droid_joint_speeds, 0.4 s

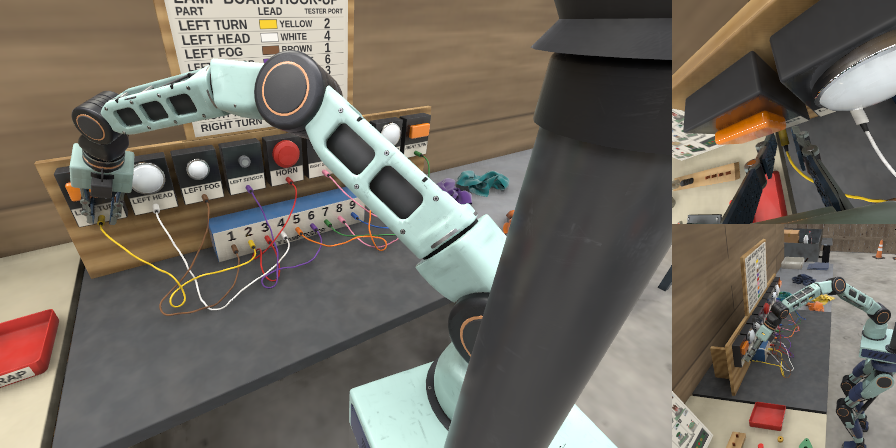R joints -29 52 32 56 -39 43 59, 623 543 197, 45 37 -81, 14 -93 -35, 28. Torso joints 360. Base. Camera -158 268 558, 81 -28 -52, -33 -94 -1

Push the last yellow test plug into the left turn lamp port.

[0.11, -0.32, 0.03, 0.38, 0.06, -0.03, 0.06, 0.51, 0.000, 0.000, 0.000, 0.000]
